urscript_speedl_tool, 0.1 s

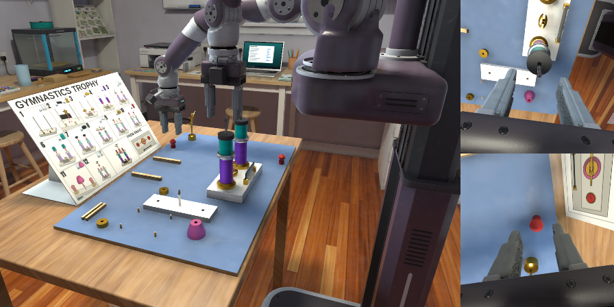R -207 395 1107, 0 100 0, -94 0 34, 42. L -16 233 776, 0 100 1, 94 0 -35, 56. Base. Camera 471, 0 40 92, 100 0 0

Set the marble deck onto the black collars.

speedl(in_tool([0.000, 0.000, 0.000, 0.00, 0.00, 0.00]), a=5) # right
rq_move(140) # right
speedl(in_tool([-0.075, -0.041, -0.020, 0.00, -0.02, 0.55]), a=5) # left
rq_move(85) # left
set_base([0.000, 0.000, 0.00])
